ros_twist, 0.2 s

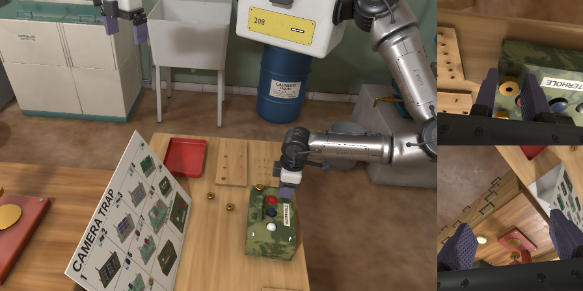R 410 -300 472, 0 0 -100, 0 100 0, 94. L 315 191 92, 0 0 -100, 91 41 0, 32. Base. Camera 1013 372 803, -67 -40 -63, -55 84 4

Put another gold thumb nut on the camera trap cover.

right_twist: {linear: {x: 0.000, y: 0.000, z: 0.000}, angular: {x: 0.00, y: 0.00, z: 0.00}}
right_gripper: {position: 0.094}
left_twist: {linear: {x: -0.003, y: -0.005, z: 0.001}, angular: {x: 0.00, y: 0.00, z: 2.28}}
left_gripper: {position: 0.032}
cmd_vel: {linear: {x: 0.000, y: 0.000}, angular: {z: 0.00}}
